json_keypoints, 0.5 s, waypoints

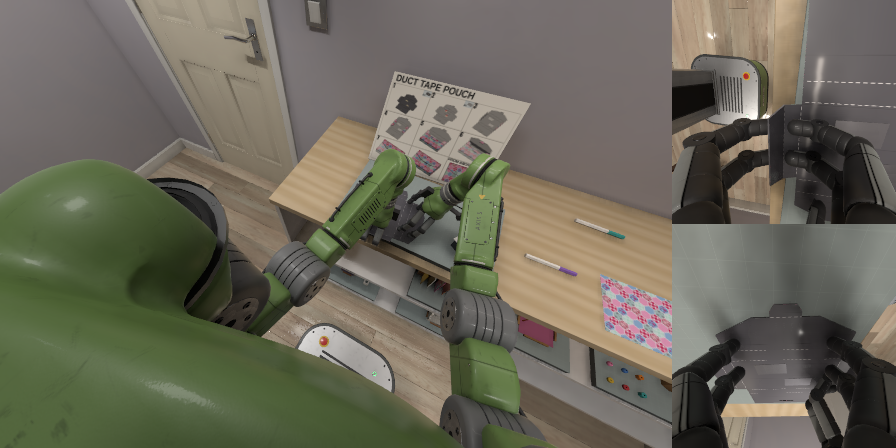R 554 22 46, -3 40 -92, -100 -8 0, 96, tips 19 -56 147, 18 56 147, -18 57 146, -18 -56 147. L 449 102 24, -14 -1 -99, 99 7 -14, 12, tips 19 11 130, 18 -17 131, -18 -17 131, -18 9 130. Base. Camera 91 34 649, 46 26 -85, 49 -87 0
{"right": {"points": [558.1, -26.1, 155.9, 612.0, 26.2, 45.7, 496.0, 17.5, 46.2], "thumb": [18.7, -56.5, 146.9], "index": [18.4, 55.8, 146.8], "middle": [-18.4, 57.2, 146.4], "ring": [-18.4, -56.2, 147.0]}, "left": {"points": [464.9, 102.7, 143.3, 464.2, 102.9, 22.2, 432.8, 100.8, 26.6], "thumb": [18.6, 10.6, 130.3], "index": [18.4, -17.2, 130.9], "middle": [-18.4, -17.0, 130.9], "ring": [-18.4, 8.9, 130.1]}, "base": [0.0, 0.0, 0.000]}

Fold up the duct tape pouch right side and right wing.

{"right": {"points": [554.7, -27.1, 143.0, 615.9, 26.2, 33.3, 486.2, 16.7, 33.3], "thumb": [18.7, -58.5, 145.9], "index": [18.4, 67.9, 144.8], "middle": [-18.4, 56.5, 147.1], "ring": [-18.4, -56.5, 147.0]}, "left": {"points": [465.5, 102.3, 142.3, 461.8, 102.4, 21.6, 436.2, 100.7, 25.2], "thumb": [18.6, 4.1, 130.9], "index": [18.4, -17.7, 130.5], "middle": [-18.4, -17.5, 130.5], "ring": [-18.4, 5.2, 131.2]}}
